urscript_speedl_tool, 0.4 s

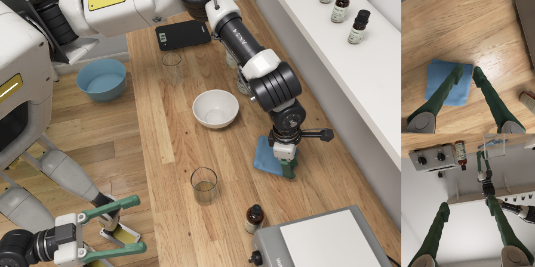R -178 637 242, 97 2 24, -24 0 97, 90. L 205 783 449, 21 98 -4, -36 4 -93, 23. Camera 828, -5 80 60, 100 6 0

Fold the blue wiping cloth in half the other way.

speedl(in_tool([0.000, 0.000, 0.000, 0.00, 0.00, 0.00]), a=5) # right
rq_move(70) # right
speedl(in_tool([-0.015, 0.003, 0.048, -0.02, -0.08, 0.03]), a=5) # left
rq_move(207) # left
